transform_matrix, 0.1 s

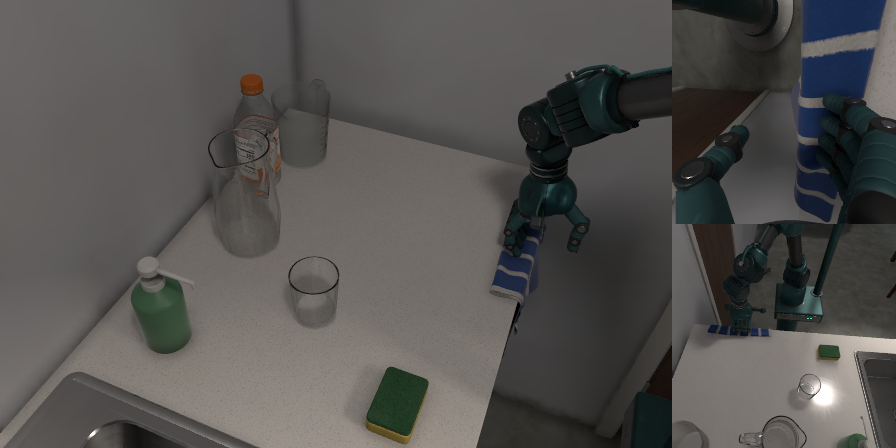R 361 -262 29, -20 0 -98, 98 0 -20, 72, tips 0 -46 145, 35 44 147, 12 44 147, -12 44 147, -35 44 147. Camera 393 620 818, 29 -67 -69, -92 -40 0
matrix: 0.000 0.980 -0.201 0.361 1.000 0.000 0.000 -0.262 0.000 -0.201 -0.980 0.029; gripper: 0.072; thumb: 0.000 -0.046 0.145; index: 0.035 0.044 0.147; middle: 0.012 0.044 0.147; ring: -0.012 0.044 0.147; little: -0.035 0.044 0.147

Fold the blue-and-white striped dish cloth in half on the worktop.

matrix: 0.003 0.977 -0.212 0.377 1.000 -0.002 0.001 -0.262 0.001 -0.212 -0.977 0.026; gripper: 0.073; thumb: 0.000 -0.047 0.144; index: 0.035 0.045 0.147; ring: -0.012 0.045 0.147; little: -0.035 0.045 0.147
